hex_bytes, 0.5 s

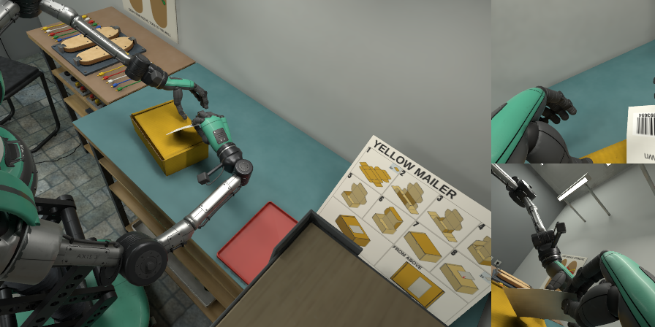R -82 666 698, -51 47 73, -26 -88 39, 0, tips 15 37 124, 21 51 125, 4 52 125, -13 48 122, -28 49 110. L -101 718 820, 39 88 -28, -80 17 -58, 64, tips 15 -7 124, 21 -86 125, 4 -86 125, -12 -87 122, -27 -89 109. Base. Camera 826, 7 76 64, 100 -10 0

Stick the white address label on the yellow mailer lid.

80A8AE7AD800800800FFF8008107F58008008008007EB805800800800800800800800800800800800800541800800800800800800800800800800800800800800800800800800
